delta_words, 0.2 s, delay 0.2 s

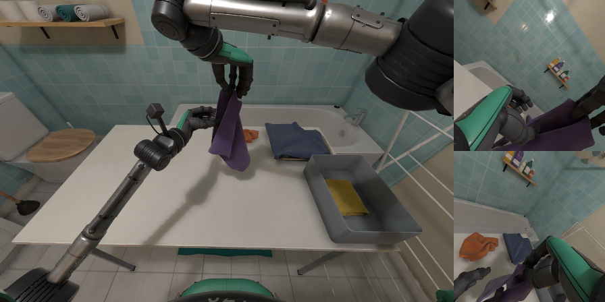R 15 184 415, 13 98 12, 73 -18 66, 0, tips 13 37 123, 21 49 125, 6 53 127, -13 47 121, -28 49 109. L -34 270 426, 91 10 39, 40 -1 -92, 38, tips 15 -20 124, 21 -74 125, 4 -74 125, -12 -74 122, -28 -76 109. Base. Head 0 41. Camera 573, 0 70 71, 100 0 0

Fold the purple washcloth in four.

R right 0t509541476i497474486m499484492r500500500l500501500 L left 1 down 8 tipnear 1 tipleft 1t500500500i500501500m500500500r500500500l500500500 B500500500
